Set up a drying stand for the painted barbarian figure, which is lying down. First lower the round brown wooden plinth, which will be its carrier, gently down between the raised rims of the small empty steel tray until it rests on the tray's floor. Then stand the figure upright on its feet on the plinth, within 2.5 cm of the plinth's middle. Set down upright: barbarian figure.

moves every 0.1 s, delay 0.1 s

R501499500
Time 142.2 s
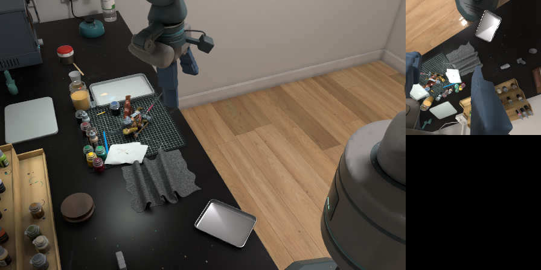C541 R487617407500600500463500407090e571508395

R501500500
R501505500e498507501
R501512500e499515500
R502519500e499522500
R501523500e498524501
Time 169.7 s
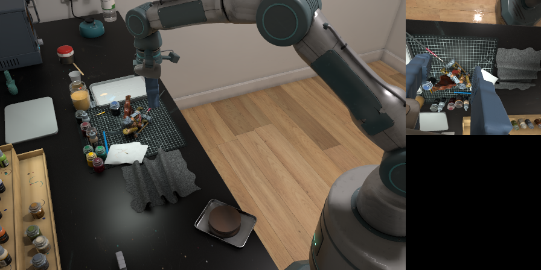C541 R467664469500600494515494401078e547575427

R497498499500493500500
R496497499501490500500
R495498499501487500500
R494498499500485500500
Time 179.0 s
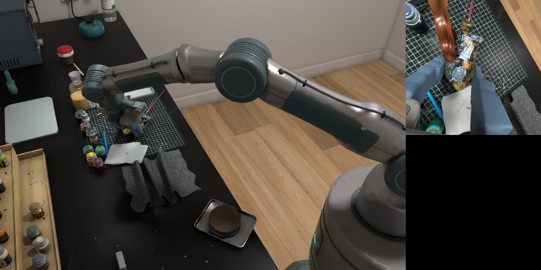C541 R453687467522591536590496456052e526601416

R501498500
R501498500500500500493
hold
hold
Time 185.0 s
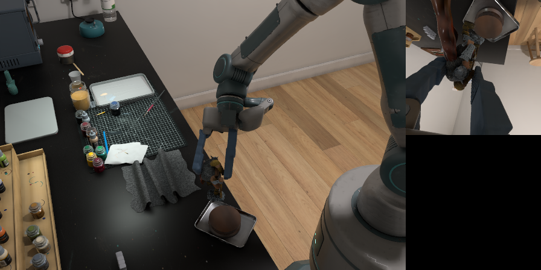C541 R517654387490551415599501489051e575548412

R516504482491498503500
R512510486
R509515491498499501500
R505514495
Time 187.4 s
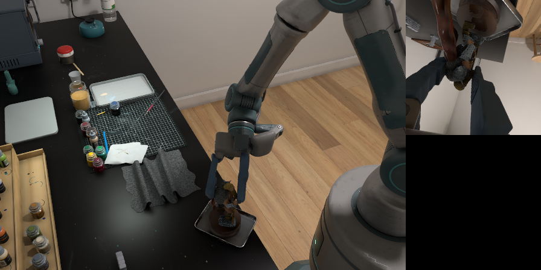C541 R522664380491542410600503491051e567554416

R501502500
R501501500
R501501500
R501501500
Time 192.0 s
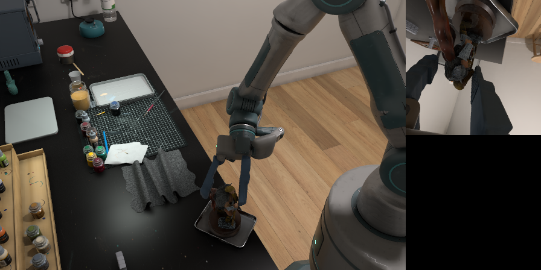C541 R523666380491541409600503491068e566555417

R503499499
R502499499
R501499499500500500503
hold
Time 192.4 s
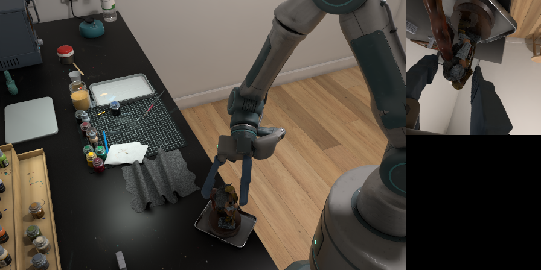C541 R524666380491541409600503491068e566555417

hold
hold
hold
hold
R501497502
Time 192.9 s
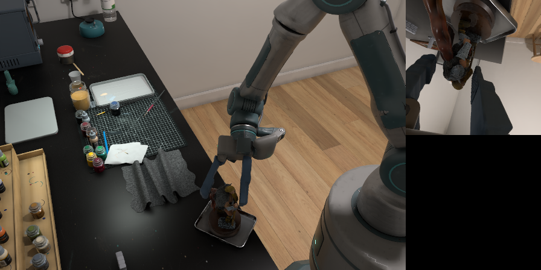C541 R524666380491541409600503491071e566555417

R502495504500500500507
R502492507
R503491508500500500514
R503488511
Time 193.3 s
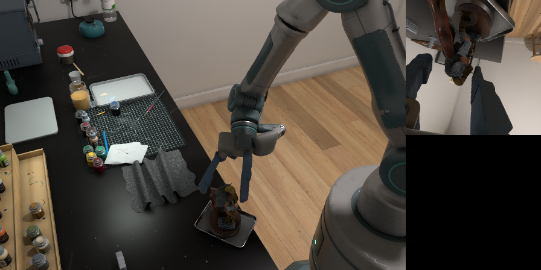C541 R524664383491541409600503491085e568553418

R504486513501500500505
R504485513
R503484512
R502483512
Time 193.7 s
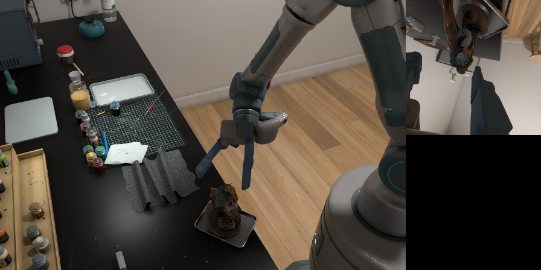C541 R526659388490542410600503491090e573551418

R501482511
R502482511
R502482510
R501481510
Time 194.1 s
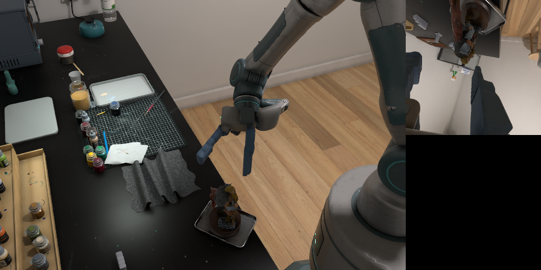C541 R526652393490542410600503491090e578548417

R501482510
R501482510
R502481510
R502483508
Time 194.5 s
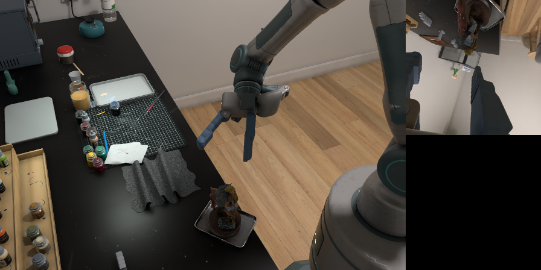C541 R526645397491542410600503491090e582547416

R502486506
R501490504
R501492502
R501496501
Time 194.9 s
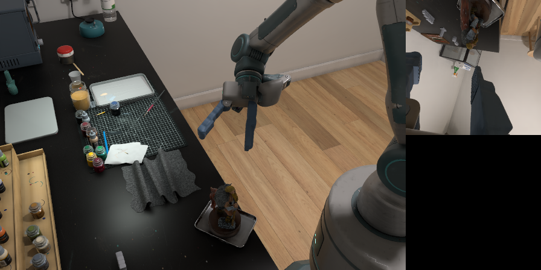C541 R527640399491542410600503491090e584546415

hold
hold
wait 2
R501499499500500501500
hold
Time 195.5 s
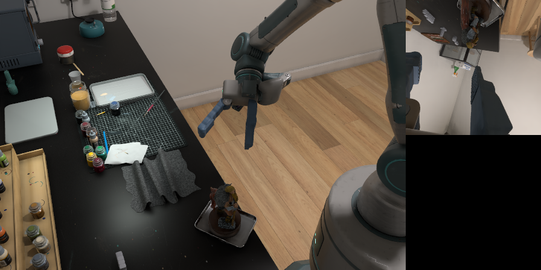C541 R527640399491542410600503491090e584546415

hold
hold
hold
hold
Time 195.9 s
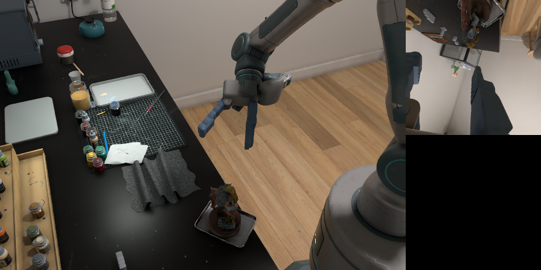C541 R527640400490542410600503491090e584546415

hold
hold
hold
hold
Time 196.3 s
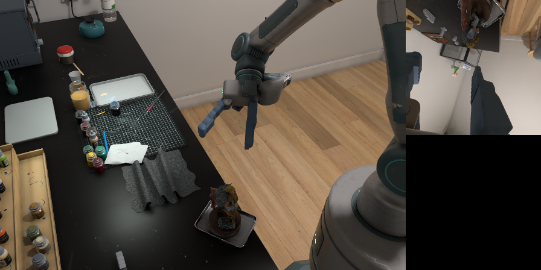C541 R527640399490542410600503491090e584546415

done
